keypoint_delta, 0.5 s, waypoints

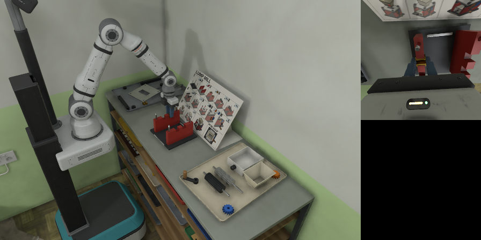R -61 919 1294, 0 100 0, 57 0 -82, 26. Base. Camera 1018, 0 60 80, 100 0 0

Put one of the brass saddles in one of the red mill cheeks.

R500502500492499513509500488
